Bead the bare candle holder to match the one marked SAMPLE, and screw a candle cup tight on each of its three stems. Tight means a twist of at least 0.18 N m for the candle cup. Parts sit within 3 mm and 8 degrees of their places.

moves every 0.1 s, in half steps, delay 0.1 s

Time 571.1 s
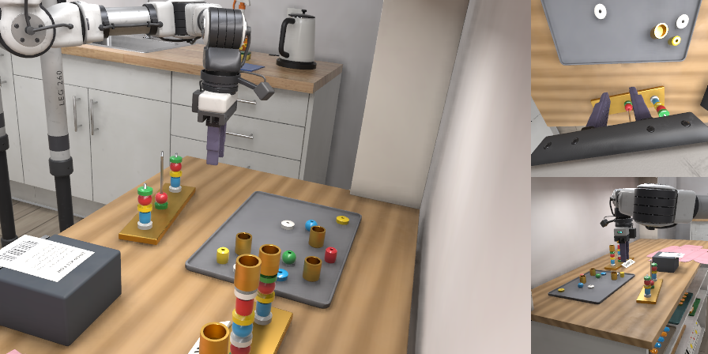C522 R488585457499600500486499401035e458528543

R601554492
R598552491
R594550492
R581544494
R565536494
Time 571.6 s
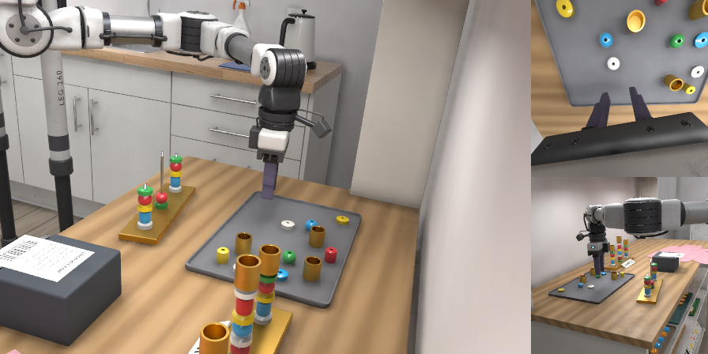C522 R513598455499600500486499401035e464535531

R545526495
R530516497
R515506498
R504502500
hold
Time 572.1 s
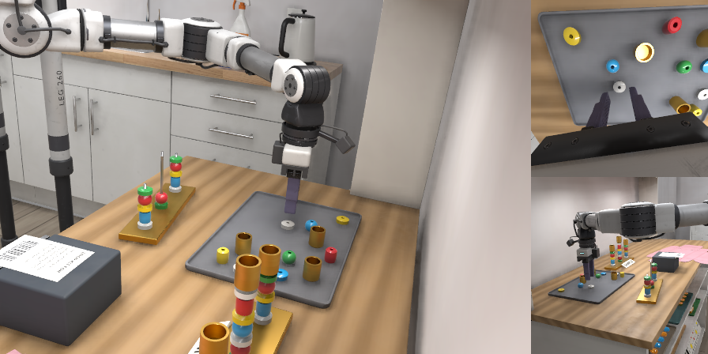C522 R520602455499600500486500401035e466537527

hold
hold
R500514500
R500528500
R498538501
R500540500
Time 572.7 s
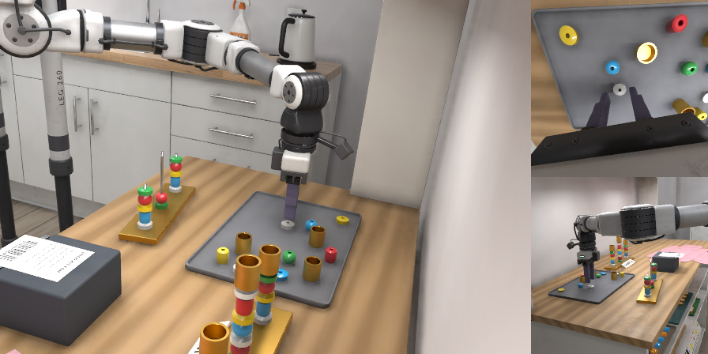C522 R520607455499600500486500401035e466539527

R500530500
R500520500
R500510500
hold
hold
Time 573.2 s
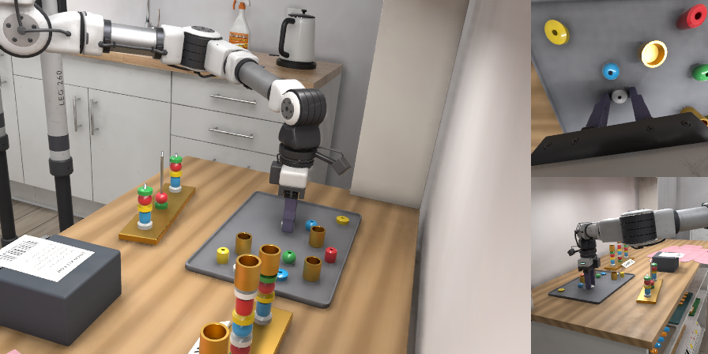C522 R520612455500600500486500401035e466542527

R500500500502500499486
hold
hold
hold
hold
hold
